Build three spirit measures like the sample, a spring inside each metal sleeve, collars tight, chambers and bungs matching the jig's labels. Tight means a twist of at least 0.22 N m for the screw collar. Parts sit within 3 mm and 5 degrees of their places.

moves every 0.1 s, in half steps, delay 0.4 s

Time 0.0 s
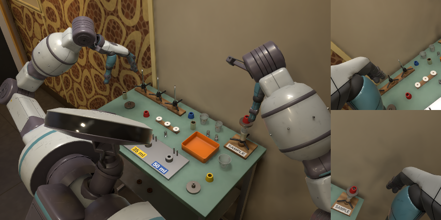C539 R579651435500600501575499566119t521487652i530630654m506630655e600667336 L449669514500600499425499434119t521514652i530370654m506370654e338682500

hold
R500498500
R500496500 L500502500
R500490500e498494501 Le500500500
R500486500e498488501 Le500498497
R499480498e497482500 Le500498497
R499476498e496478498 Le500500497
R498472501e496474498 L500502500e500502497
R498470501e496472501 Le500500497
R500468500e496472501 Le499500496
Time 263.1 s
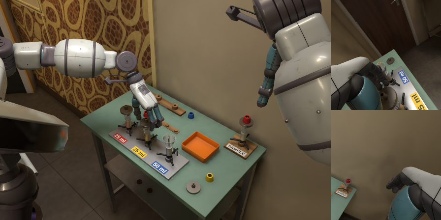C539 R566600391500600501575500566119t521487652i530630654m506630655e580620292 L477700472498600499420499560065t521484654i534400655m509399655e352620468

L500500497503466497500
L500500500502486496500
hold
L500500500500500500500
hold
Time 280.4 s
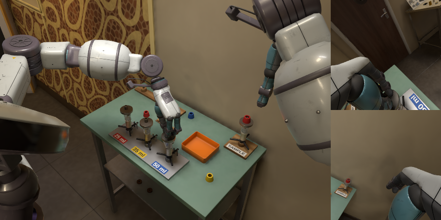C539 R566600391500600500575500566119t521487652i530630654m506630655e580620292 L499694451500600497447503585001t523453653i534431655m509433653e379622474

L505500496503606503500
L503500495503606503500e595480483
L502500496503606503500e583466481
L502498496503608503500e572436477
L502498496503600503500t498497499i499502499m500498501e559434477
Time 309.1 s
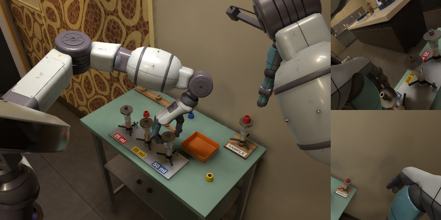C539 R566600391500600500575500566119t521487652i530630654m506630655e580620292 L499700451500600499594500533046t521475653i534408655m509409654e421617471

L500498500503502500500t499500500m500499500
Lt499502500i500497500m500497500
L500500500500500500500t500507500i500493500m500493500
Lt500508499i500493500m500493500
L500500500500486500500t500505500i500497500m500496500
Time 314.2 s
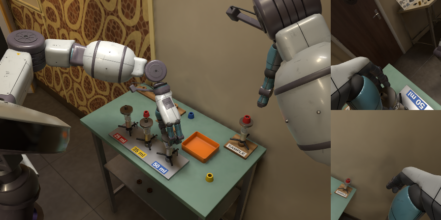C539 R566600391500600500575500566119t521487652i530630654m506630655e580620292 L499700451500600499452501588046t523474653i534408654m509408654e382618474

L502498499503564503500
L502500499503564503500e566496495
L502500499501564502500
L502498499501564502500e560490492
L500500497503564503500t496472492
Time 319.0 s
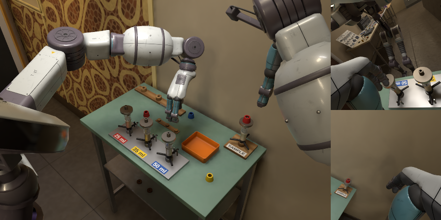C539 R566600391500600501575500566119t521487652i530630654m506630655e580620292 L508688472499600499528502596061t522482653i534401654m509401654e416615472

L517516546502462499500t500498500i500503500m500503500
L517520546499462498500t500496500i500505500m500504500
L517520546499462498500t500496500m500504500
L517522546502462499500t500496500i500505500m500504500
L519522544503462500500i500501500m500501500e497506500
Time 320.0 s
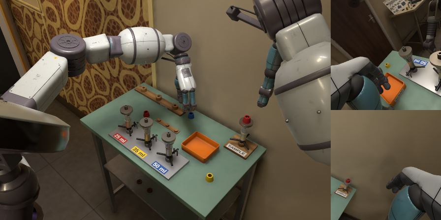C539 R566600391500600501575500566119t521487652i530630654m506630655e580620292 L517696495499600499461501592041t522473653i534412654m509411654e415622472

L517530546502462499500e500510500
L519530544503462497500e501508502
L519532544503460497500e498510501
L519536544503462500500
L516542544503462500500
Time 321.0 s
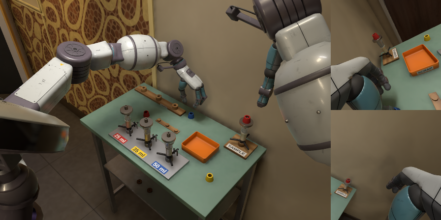C539 R566600391500600501575500566119t521487652i530630654m506630655e580620292 L526712518498600499412499547038t521471653i534413655m509413655e418629472

L503508500502498499500
hold
hold
hold
L496512493
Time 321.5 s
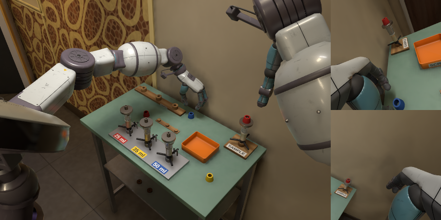C539 R566600391500600500575500566119t521487652i530630654m506630655e580620292 L528720523499600499406499533038t521471653i534413655m509413655e420635471

L494526487500498500500
L493542488
L496546493
L497544497
L502534499
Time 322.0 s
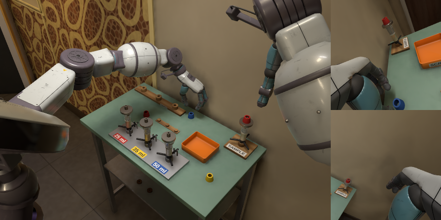C539 R566600391500600501575500566119t521487652i530630654m506630655e580620292 L528720523499600499405500533038t521471653i534413655m509413655e419635472

L500524500
L500514500
L500508500
L500504500
hold
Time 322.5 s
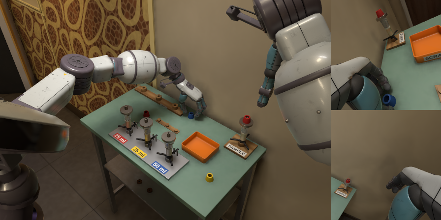C539 R566600391500600500575500566119t521487652i530630654m506630655e580620292 L527731521499600499405500532038t521471653i534413655m509413655e418641471

Lt500498500i500503500m500502500
Lt500495500i500506500m500505500
Lt500495500i500506500
Lt500495500i500506500m500505500
Lt500496500i500506500m500505500
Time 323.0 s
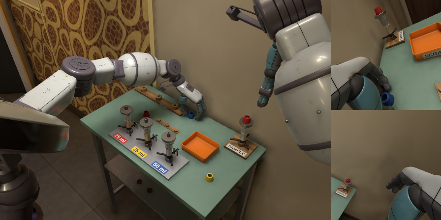C539 R566600391500600501575500566119t521487652i530630654m506630655e580620292 L527733521499600499405500532038t521471653i534413655m509413655e418642471

Lt500496500i500506500m500505500
Lt500496500i500507500m500505500
Lt500501500i500501499m500505500
Lm500505500
Lt500495499i499505499m500500499
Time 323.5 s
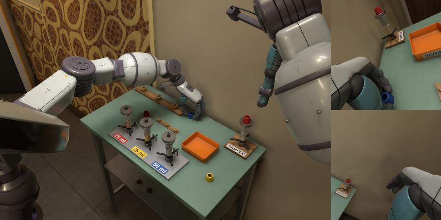C539 R566600391500600501575500566119t521487652i530630654m506630655e580620292 L527733521499600499405500532024t522465653i534421655m509419655e418642471

Lt501491498i499507499m500500499
Lt500493498i500505499
Lt501493499
Li499504499m500502499
L498488494e493482504
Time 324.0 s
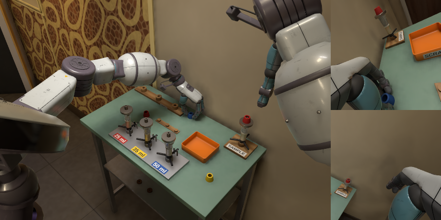C539 R566600391500600501575500566119t521487652i530630654m506630655e580620292 L527733521499600499405500532021t521466654i534424655m509425655e418642471

L496466485500498500500i499505499
L489440471500494500500
L481428448500488500500
L472424432500486500500t502493498e413420514
L472426422499484498500t502492498e413418507
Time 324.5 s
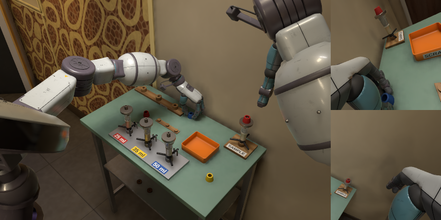C539 R566600391500600500575500566119t521487652i530630654m506630655e580620292 L527732521499600499405500532019t521464654i534425655m509424654e418641471

L469430419497484500500i499505498e420420501
L470436416497484500500t502492498
L468440415498484501500
L468442415498484501500e434454492
L469442412498482501500e431472492
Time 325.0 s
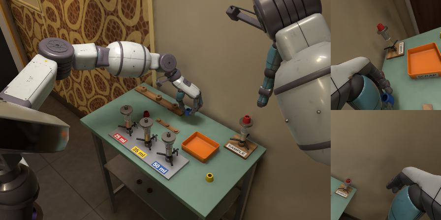C539 R566600391500600501575500566119t521487652i530630654m506630655e580620292 L522716508499600500403499522019t521464653i534426655m509424654e400624475

L467446413497482500500e430482490
L467448410497482500500e436492491
L469446412499482498500e440492490
L464460406498482501500e451486488
L466458406498480501500
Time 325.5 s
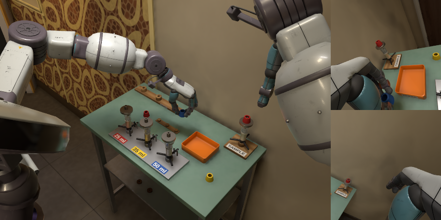C539 R566600391500600501575500566119t521487652i530630654m506630655e580620292 L514700486499600500400499508019t521463653i534425655m509423654e382610473

L467470410498482501500
L472482422498484501500
L480498441498488501500t503493498i498506498
L488514463
L494520484498498501500
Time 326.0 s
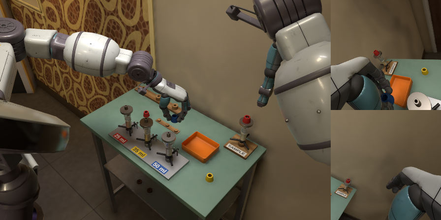C539 R566600391500600501575500566119t521487652i530630654m506630655e580620292 L505688463500600499400500491019t521463653i534425655m509423654e368606470

hold
L500502500
hold
hold
L498502501499500498500
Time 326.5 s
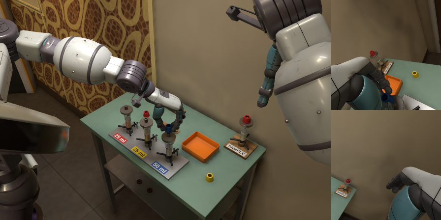C539 R566600391500600501575500566119t521487652i530630654m506630655e580620292 L500688450500600499402499482019t522464653i534425655m509424654e364607470

L498506501497498497500
L497508503t501492499m500501500
L498510501499500498500
L500512500e500496500
L500514500
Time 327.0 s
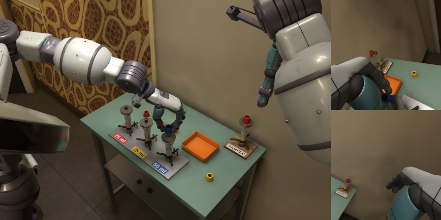C539 R566600391500600501575500566119t521487652i530630654m506630655e580620292 L500688450500600498402499482019t522464653i534425655m509424654e364607470

L500512500
L500512500
L500512500
L500512500
L500512500
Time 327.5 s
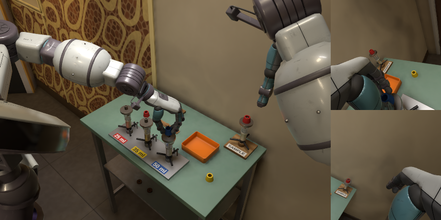C539 R566600391500600500575500566119t521487652i530630654m506630655e580620292 L499691450501600497402501482019t522464654i534425655m509424654e363607470

L500512500
L500508500
hold
hold
hold
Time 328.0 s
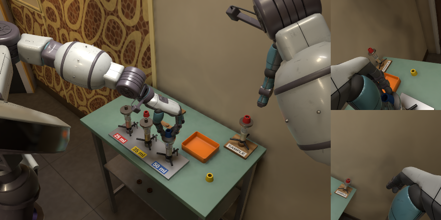C539 R566600391500600501575500566119t521487652i530630654m506630655e580620292 L499694450501600497402500482019t522464654i534425655m509424654e364609470

L500502500t501494499i499505499
Lt500498500i500502500m500501500
Lt500501500i500499500m500499500
L500500500
L500498500t500501500m500499500
L500494500t500501500i500499500m500498500
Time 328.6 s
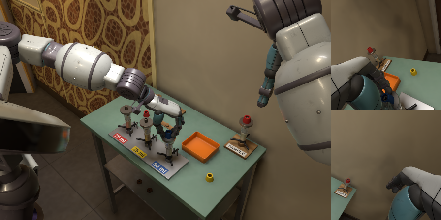C539 R566600391500600501575500566119t521487652i530630654m506630655e580620292 L499695450501600497402501482019t522464654i534425655m509424654e364609470

L500476500t500503500i500497500m500497500
L505456496500498500500t500506500i500491500m500493500
L526448484502490499500t500507500i500489500m500491500e526468500
L550458472500480500500t500504500i500492500m500493500
L569492461501474502500
L576530458501470502500
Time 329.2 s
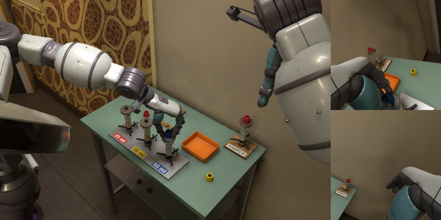C539 R566600391500600500575500566119t521487652i530630654m506630655e580620292 L499693450501600497402500482024t521466654i534423655m509421655e364609470

L578556459501470502500e622502513
L573564463503472500500e624510509
Re499504506 L568568462503474500500e622520503
L563570461503474500500e617530500
L564570465502474499500e614538494
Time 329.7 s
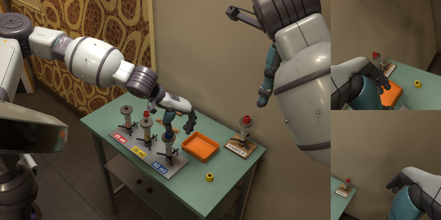C539 R566600390500600500575500566119t521487652i530630654m506630655e580620292 L511688443501600498406500466039t521472654i534413655m509412655e380603472

L557580466500476500500e610546489
L548574473501480502500e594544488
L539558481503486500500e572534487
L523544487502490499500
L512534490
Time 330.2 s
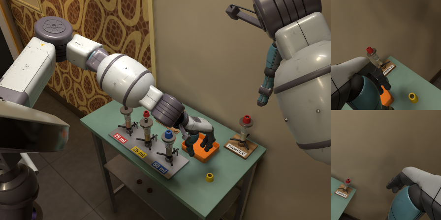C539 R566599391500600501575499566119t521487652i530630654m506630655e579620293 L527702435500600499416499446039t521472654i534412655m509412655e410608472

L505518496
hold
hold
hold
L505512493500498500500
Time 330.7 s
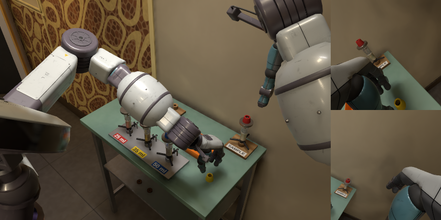C539 R566600391500600500575500566119t521487652i530630654m506630655e580621293 L536719429499600499424499435039t521472654i534412655m509412655e426617469

L510526490
L510540490500498500500e528522493
L508546494
L505542496
L499536498
